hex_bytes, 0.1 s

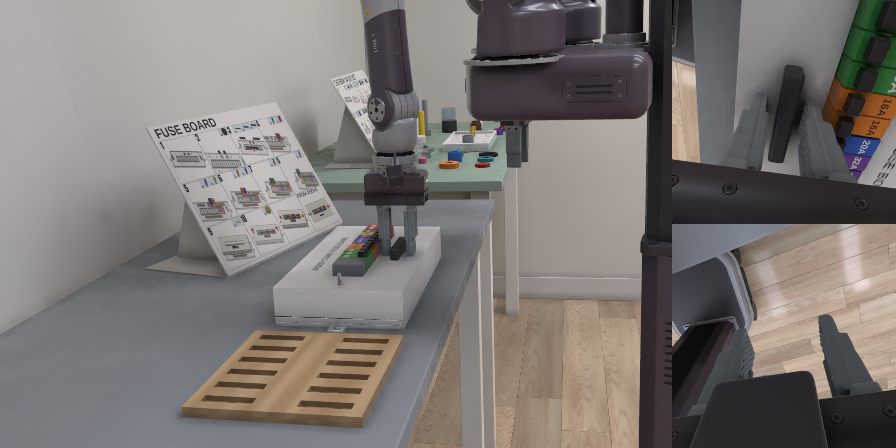R 355 296 1776, 0 100 0, 40 0 92, 58. L 79 357 1358, -1 100 0, -97 -1 25, 29. Base. Camera 427, -1 22 97, 100 6 0

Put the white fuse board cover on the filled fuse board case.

8008008008008008006318007FF7F3800800800B1A800800800
